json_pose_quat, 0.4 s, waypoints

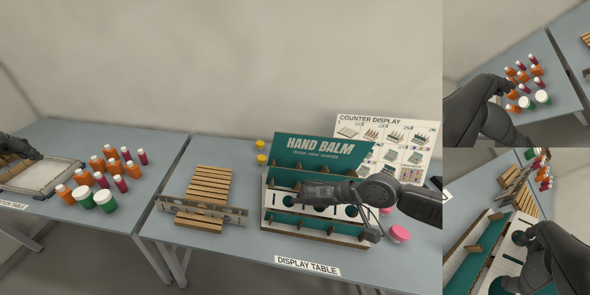R 396 -308 978, 40 -9 -91, 25 97 1, 36, tips 15 12 124, 15 80 126, 6 45 63, -10 43 56, -22 42 51. L 357 429 1216, 1 0 -100, -100 0 -1, 96, tips 15 12 123, 21 -106 124, 4 -106 125, -13 -107 122, -28 -104 102. Base. Head -3 39. Camera 76 -5 1491, 78 -5 -62, -6 -100 0
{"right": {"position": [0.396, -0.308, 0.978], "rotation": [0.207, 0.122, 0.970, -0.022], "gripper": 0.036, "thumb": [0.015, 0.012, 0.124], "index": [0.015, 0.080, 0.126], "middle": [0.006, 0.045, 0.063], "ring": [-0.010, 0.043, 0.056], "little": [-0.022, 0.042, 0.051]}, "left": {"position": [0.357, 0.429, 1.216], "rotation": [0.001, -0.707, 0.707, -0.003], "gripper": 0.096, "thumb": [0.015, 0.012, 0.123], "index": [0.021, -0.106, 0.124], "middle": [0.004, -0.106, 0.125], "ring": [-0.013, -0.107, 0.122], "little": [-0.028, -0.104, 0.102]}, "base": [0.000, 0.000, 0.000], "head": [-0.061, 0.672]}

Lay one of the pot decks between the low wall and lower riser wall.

{"right": {"position": [0.395, -0.309, 0.966], "rotation": [0.207, 0.123, 0.970, -0.018], "gripper": 0.021, "thumb": [0.016, 0.026, 0.123], "index": [0.016, 0.067, 0.124], "ring": [-0.011, 0.044, 0.055], "little": [-0.021, 0.041, 0.051]}, "left": {"rotation": [0.000, -0.707, 0.707, -0.003]}}
